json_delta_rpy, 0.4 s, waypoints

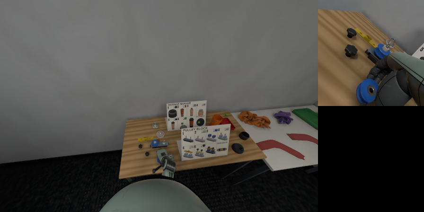R 454 -46 20, 3 0 -100, 98 17 3, 54, tips 19 20 148, 31 93 150, 8 92 150, -13 48 80. Base. Head -5 43. Camera 112 -7 976, 72 -6 -69, -8 -100 0

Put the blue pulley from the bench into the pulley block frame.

{"arm": {"position": {"x": 0.1, "y": 0.6, "z": -0.3}, "rotation": {"roll": 0.0, "pitch": -0.1, "yaw": 0.0}, "grip": 0.26, "thumb": {"thumb_x": 0.9, "thumb_y": 16.9, "thumb_z": -2.3}, "index": {"index_x": -0.9, "index_y": -12.0, "index_z": -1.0}, "middle": {"middle_x": 0.0, "middle_y": -11.0, "middle_z": -1.7}, "ring": {"ring_x": 0.0, "ring_y": 0.0, "ring_z": -3.6}}, "head": {"pan": -0.3, "tilt": 0.2}}
